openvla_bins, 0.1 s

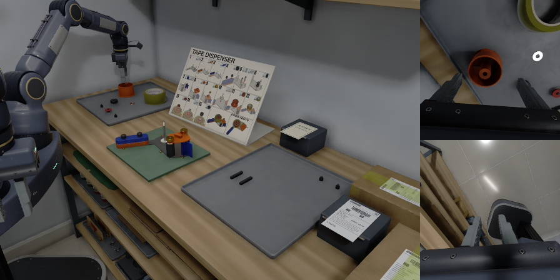R -329 118 572, 0 88 47, -94 16 -30, 30. L -412 -303 1636, 0 88 47, 14 47 -87, 97. Base. Camera 607, 0 -88 -47

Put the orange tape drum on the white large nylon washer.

128 128 128 128 128 128 69 128 129 131 127 128 128 234 128 128 128
